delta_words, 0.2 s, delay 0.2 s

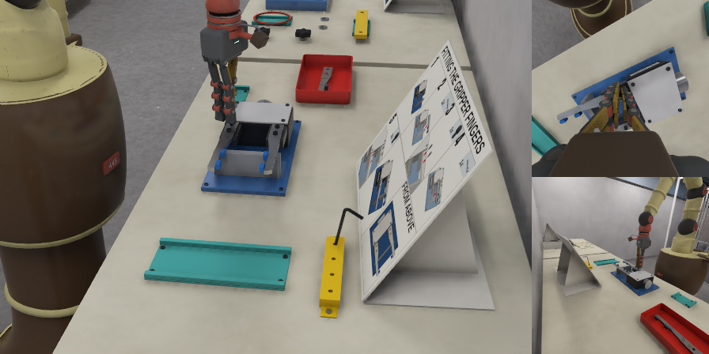R -82 596 1284, 0 100 0, 52 0 86, 4. Base. Camera 691, -1 50 86, 100 1 0

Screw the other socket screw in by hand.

R right 1 away 1 open 11 B500500500
